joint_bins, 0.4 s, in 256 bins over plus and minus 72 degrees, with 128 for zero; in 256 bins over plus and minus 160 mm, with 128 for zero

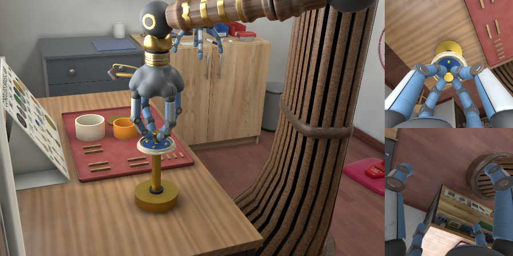R joints 105 105 -123 142 73 -57 -53, 297 -498 160, 0 0 -100, 0 100 0, 195, tips 0 -110 179, 109 0 179, 0 109 179, -109 0 179. L joints 88 94 -104 118 86 -75 152, 506 518 211, 0 0 -100, 52 -85 0, 20, tips 0 19 178, 20 0 178, 0 -20 178, -20 0 178. Torso joints 421. Base. Camera 521 1506 681, -10 -90 -42, -100 9 4

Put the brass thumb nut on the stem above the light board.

128 129 129 128 129 128 128 255 128 128 128 128 128 128 128 128 128 128 128 128 128 130 127 128 130 130 75 7 128 128 128 128 128 128 128 128 128 128 128 128 125 128 128 128
